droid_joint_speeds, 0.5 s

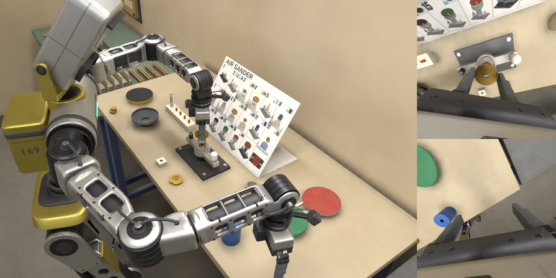R joints 86 63 -79 73 86 -98 10, 487 -452 161, 0 0 -100, 0 -100 0, 110. L joints 92 31 -93 100 91 -88 60, 439 98 130, 0 0 -100, -16 -99 0, 49. Torso joints 436. Base. Camera 220 -947 934, 18 77 -62, 97 -22 0

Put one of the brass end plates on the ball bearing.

[0.00, 0.00, 0.00, 0.00, 0.00, 0.00, 0.00, 0.00, -0.03, 0.00, -0.01, 0.00, -0.03, 0.03, 0.00, 0.65, 0.000, 0.000, 0.000, 0.000]
